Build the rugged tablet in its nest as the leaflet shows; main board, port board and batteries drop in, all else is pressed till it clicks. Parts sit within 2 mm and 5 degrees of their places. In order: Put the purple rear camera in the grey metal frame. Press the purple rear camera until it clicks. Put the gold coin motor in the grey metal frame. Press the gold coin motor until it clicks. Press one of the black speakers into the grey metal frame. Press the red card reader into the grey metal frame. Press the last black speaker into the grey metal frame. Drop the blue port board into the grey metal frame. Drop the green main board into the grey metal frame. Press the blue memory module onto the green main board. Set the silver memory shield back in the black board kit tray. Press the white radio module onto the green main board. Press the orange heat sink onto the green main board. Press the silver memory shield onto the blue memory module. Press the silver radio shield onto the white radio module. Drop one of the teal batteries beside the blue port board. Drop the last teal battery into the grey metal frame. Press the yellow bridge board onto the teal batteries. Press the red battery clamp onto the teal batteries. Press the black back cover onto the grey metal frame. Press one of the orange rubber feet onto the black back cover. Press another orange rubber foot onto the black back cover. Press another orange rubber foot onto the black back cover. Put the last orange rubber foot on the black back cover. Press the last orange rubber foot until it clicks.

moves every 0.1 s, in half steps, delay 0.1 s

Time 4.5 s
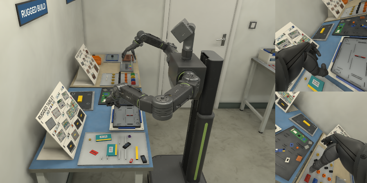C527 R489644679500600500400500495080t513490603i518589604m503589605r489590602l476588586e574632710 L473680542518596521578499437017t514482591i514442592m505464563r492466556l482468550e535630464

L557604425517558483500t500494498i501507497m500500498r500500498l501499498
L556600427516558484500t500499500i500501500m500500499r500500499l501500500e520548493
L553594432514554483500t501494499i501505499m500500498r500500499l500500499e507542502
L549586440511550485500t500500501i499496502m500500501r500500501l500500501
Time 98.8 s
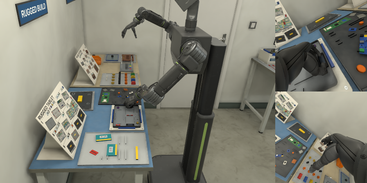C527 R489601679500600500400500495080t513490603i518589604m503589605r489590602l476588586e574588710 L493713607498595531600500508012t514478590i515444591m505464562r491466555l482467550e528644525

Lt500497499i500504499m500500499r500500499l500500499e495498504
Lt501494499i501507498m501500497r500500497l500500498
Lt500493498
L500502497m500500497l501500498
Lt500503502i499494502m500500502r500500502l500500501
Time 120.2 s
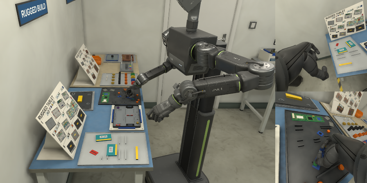C527 R491713641487596474428509569009t514524590i514555591m505536563r492534556l482533550e577645671 L526641462490595529595500531030t513490591i513431592m505463562r492467556l482468549e626582457

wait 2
R501504502
R501506502t500503500i500498500e493500504
R501508502t500505500i500495500e493500504
Re494498502
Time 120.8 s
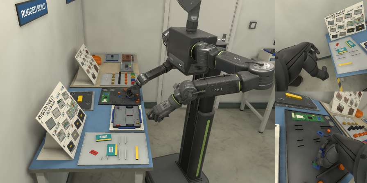C527 R492714641487596474428509569008t514525590i515554591m505536563r492534556l482533550e577645671 L526641462490595529595500531030t513490591i513431592m505463562r492467556l482468549e626583457

Ri500495500
Ri500495500
Rt500501500i500495500
Rt500502500i501495500
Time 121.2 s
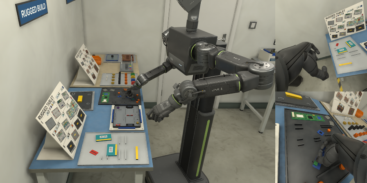C527 R492715641487596474428509569001t514529590i515549592m505536563r492534556l482533550e577645671 L526641462490595529595500531030t513490591i513431592m505463562r492467556l482468549e626582457

Rt500499499i500499499
Rt501502498i501497498m500500499r500500499l500500499
Rt501503498i501497497m500500497r500500497l500500498
Rt501505498i501496498l501500498
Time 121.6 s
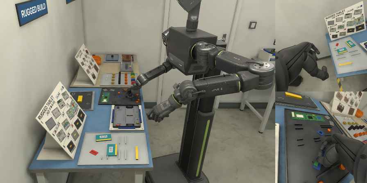C527 R492715641487596474428509569001t515528590i516547591m505536562r492534555l482533550e577645671 L526641462490595529595500531030t513490591i513431592m505463562r492467556l482468549e625582457

Rm500500497l501500498
Rt500503499i500497499m500500497r500500498l501500498
Rt500502499i500498499r500500498l500500498
Rm500500498
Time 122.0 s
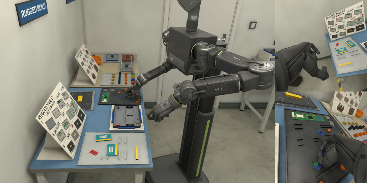C527 R492715641487596474428509569001t515529590i516547592m505537558r492534552l483533547e577645671 L526641462490595529595500531030t513490591i513431592m505463562r492467556l482468549e625582457

Rr500501499l500501499
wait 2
R501498502
R500494500
R500488500
R502482499
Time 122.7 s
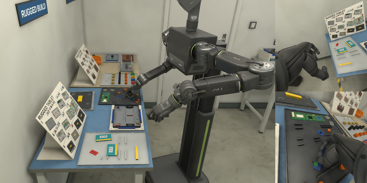C527 R492714641487596474428509569001t515528590i516547591m505536557r492534551l482534546e577645671 L526641462490595529595500531030t513490591i513431592m505463562r492467556l482468549e625582457

R503470497502496499500
R502460493500492500500
R506454485500482500500
R508456475498470501500
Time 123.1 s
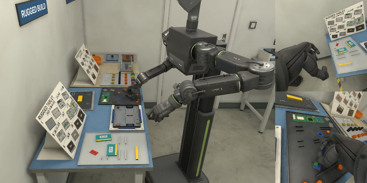C527 R492710640488596474427509568001t515528590i516547591m505536557r492534551l482534546e577643673 L526641462490595529595500531030t513490591i513431592m505463562r492467556l482468549e625582457

R510462463498456501500
R513472453500446503500
R513482447498440504500e464462551
R515492443498436504500t500503499i500497499
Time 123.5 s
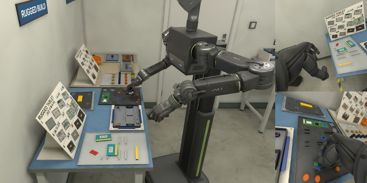C527 R493704635493596472414508550001t515528590i516547591m505536557r492534551l482534546e575638680 L526641462490595529595500531030t513490591i513431592m505463562r492467556l482468549e625582457

R516496442497434503500t500504499r500501499
R516496442497434503500i501496499m500501499l500500499
R516496442497434503500t501505498i501495498m500501498r500501498
R516498442497434503500t501505498l500501498
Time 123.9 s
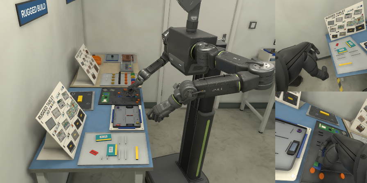C527 R496703625501596470402507518001t514529590i516547592m505537556r492535550l482534545e567633686 L526641462490595529595500531030t513490591i513431592m505463562r492467556l482468549e626583457

R515500440494434502500m500500498r500501498
R515500440494434502500i501495497
R513500442496434501500
R513498442496434501500
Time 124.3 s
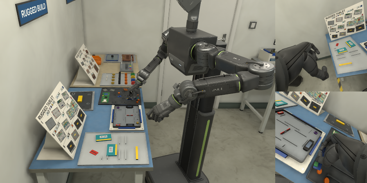C527 R499703616510595471402505483001t515529590i516547592m505537554r492536548l482535544e556629689 L526641462490595529595500531030t513490591i513431592m505463562r492467556l482468549e626583457

R512498443496434501500
R513500442494434500500
R513500442494434500500
R513498442494434500500
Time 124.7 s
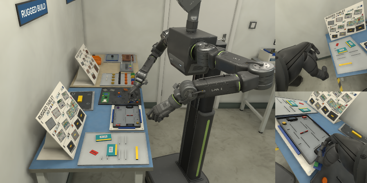C527 R501703606519595474413504451000t515529591i516546592m505537554r492536548l482535544e542627689 L526641462490595529595500531030t513490591i513431592m505463562r492467556l482468549e626583457

R513498442494434500500
R513498442494434500500
R515498440494434500500
R514498439496434498500
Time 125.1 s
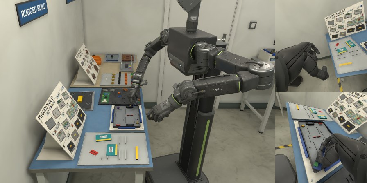C527 R504703597528594480435503424000t515529591i516546592m505537554r492536548l482535544e528626684 L526641462490595529595500531030t513490591i513431592m505463562r492467556l482468549e626583457

R514498439496434498500
R515500437496434498500
R515502437496434498500
R517506439496434498500
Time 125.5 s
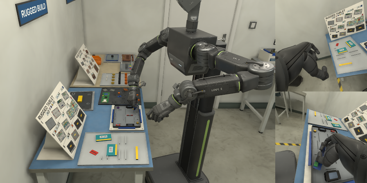C527 R506704588534594489464502407000t515529591i516546592m505537554r492536548l482535544e518628676 L526641462490595529595500531030t513490591i513431592m505463562r492467556l482468549e626583457

R515510443496440498500
R514516452497446497500
R510522463497460497500
R509528474499472498500
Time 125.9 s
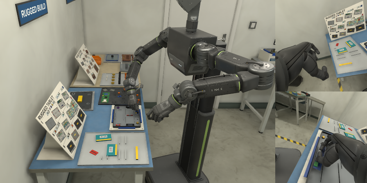C527 R508706580537593499495501400000t515529590i516546592m505537554r492536548l482535544e512633665 L526641462490595529595500531030t513490591i513431592m505463562r492467556l482468549e626583457

R506526485
R503520495
Ri500496498
Rt501503499i500498499
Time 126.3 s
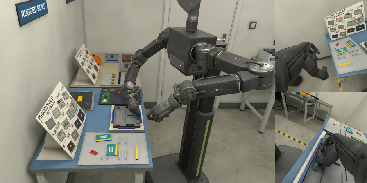C527 R509710577537593502504500400000t515529590i516546592m505537554r492536548l482535544e512635661 L526641462490595529595500531030t513490591i513431592m505463562r492467556l482468549e626583457

Rm500500502r500499501l500499501
Rr500499502l500499502
Rm500500502
hold
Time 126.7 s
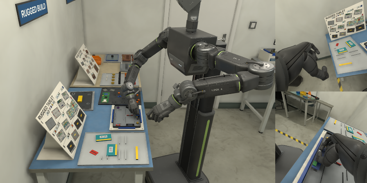C527 R509710577537593502504500400000t515529591i516546592m505537556r492535549l482534545e512635661 L526641462490595529595500531030t513490591i513431592m505463562r492467556l482468549e626583457

hold
R494506502506496495500
R490510503512492490500
R490514503512492490500
R494514502509494492500
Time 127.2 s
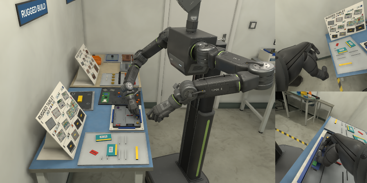C527 R508711578540592506507503400000t515529591i516547592m505537556r492535550l482534546e511636658 L526641462490595529595500531030t513490591i513431592m505463562r492467556l482468549e626583457

R498510501
R501508502
hold
hold
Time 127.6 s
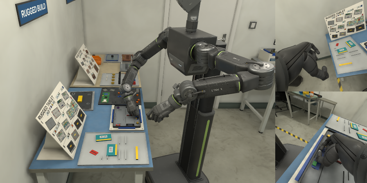C527 R508713578542590509509506401000t515529591i516547592m505537556r492535550l482534546e510637656 L526641462490595529595500531030t513490591i513431592m505463562r492467556l482468549e626583457

hold
hold
R503502503
R504502502
R508502504e497496500
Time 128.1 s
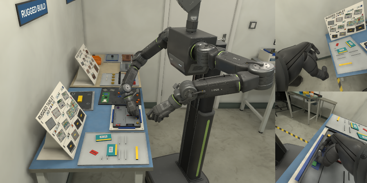C527 R508713578542590509508506401001t515529591i516547592m505537556r492535550l482534546e510637656 L526641462490595529595500531030t513490591i513431592m505463562r492467556l482468549e626583457

R510502502
R510502499
R507502496
R506500492
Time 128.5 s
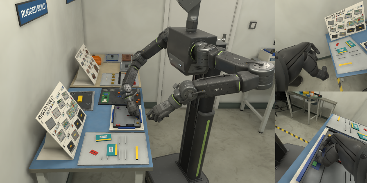C527 R509713578542590509508506401001t515528591i516547592m505537556r492535550l482534546e510636656 L526641462490595529595500531030t513490591i513431592m505463562r492467556l482468549e626582457

R505500490t500504498i500497499m500500501
R504500492499500498500t500505498
R505500496497500497500t500506497i500496498m500500499l500500499
R503500497496500495500i501496498r499500499
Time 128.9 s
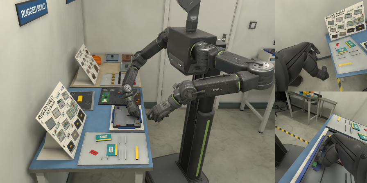C527 R509713577543590509509506401001t515528591i516546592m505537557r492535550l482534546e510637655 L526641462490595529595500531030t513490591i513431592m505463562r492467556l482468549e626582457

R502502499496500495500m500500498r499501498l500501498
R500502500498500494500m500500498
R500502503
R500500503497500497500
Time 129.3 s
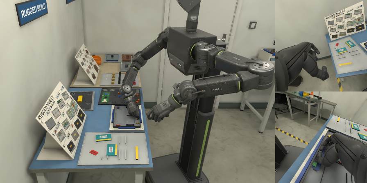C527 R509713577545589508509504400001t515528591i516546592m506537554r491536548l481535544e510637655 L526641462490595529595500531030t513490591i513431592m505463562r492467556l482468549e626582457

R500500503499500498500
hold
Rt500506497i500497498
Rt500504498i500498499m500500501
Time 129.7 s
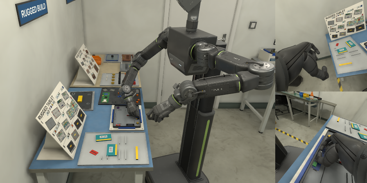C527 R509713577546589507509504400001t515528591i516546592m506537554r491536548l481535544e510637655 L526641462490595529595500531030t513490591i513431592m505463562r492467556l482468549e626582457

Rm500500502r500499501l501499501
hold
Rt500502499i500499500m500500501l500500501
Rt500499500i499500500m500500499r500501499l500501499
Ri500501500r500501499
Rt500498500i500502500l500500499
Rt500497500i500503500m500500499
Rt500496500i500504500
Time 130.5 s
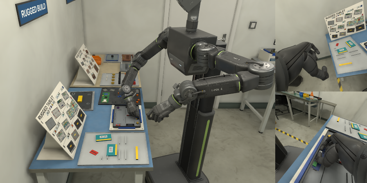C527 R509714577546589507509504400004t515526591i515548592m506537554r491536548l481535543e510637655 L526641462490595529595500531030t513490591i513431592m505463562r492467556l482468549e626582457

Rt500498500i499505500m500500503r500499502l500500501
Rt500501500m500500505r500499504l501498503
Rm500500505r500500503l501499504
R501498502m500500504r500500503
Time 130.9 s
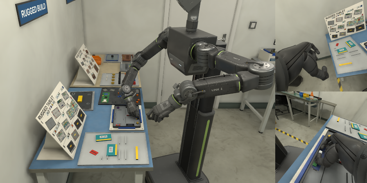C527 R509713577546589507509504400006t515525591i515552591m506537558r491535551l482533546e510637655 L526641462490595529595500531030t513490591i513431592m505463562r492467556l482468549e626582457

R501494502i500502500m500500502l500500502
R501488502r500499502
R501474502
R501458502m500500501l500500501
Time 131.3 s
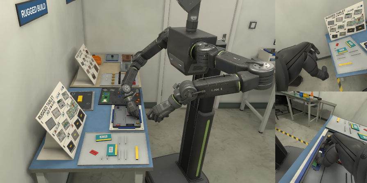C527 R509712577546589507509504400007t515526591i515553591m506537560r491534553l482533548e510637656 L526641461490595529595500531030t513490591i513431592m505463562r492467556l482468549e626582457

R501444502m500500502r500500501
R504432502i500499500r500500501l500500501
R503434503r500500501l501500501
R503446503
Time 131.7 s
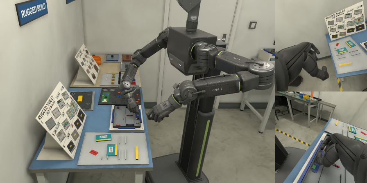C527 R509703577545589507508504400006t515526591i515553591m506537562r491534555l482533549e509633659 L526641462490595529595500531030t513490591i513431592m505463562r492467556l482468549e626582457

R501464502r500499501
Rl500500501
hold
R501496502
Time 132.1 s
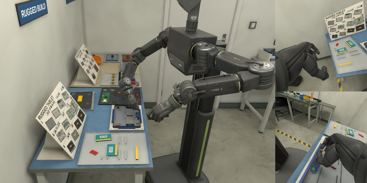C527 R509699577545589507509504400006t515526591i515553591m506537562r491533556l482533550e508631661 L526641462490595529595500531030t513490591i513431592m505463562r492467556l482468549e626582457

hold
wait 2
B498496508
B495491522
B492484538
